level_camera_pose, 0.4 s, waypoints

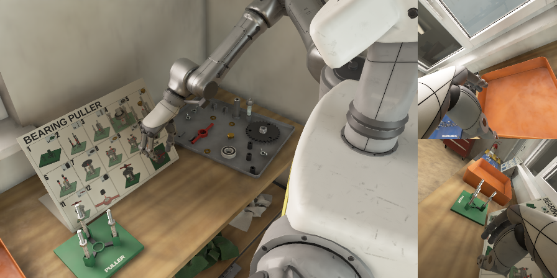R -136 687 788, -1 100 -2, -79 -2 -61, 30, tips 15 27 134, 26 74 135, 6 74 135, -11 44 71. L -447 513 245, 0 100 0, 95 0 -32, 104, tips 9 10 133, 25 -112 135, 6 -113 135, -11 -113 131. Base. Camera 854, 0 63 78, 100 0 0
R466672447499600498421498439030t500500500i500500500m500500500r500500500 L388628311500600500595500468104t500500500i500500500m500500500r500500500 B500500500

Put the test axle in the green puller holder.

R482674472499600498402498479030t500499500i500499500r500500499 L388628311500600499595500468104
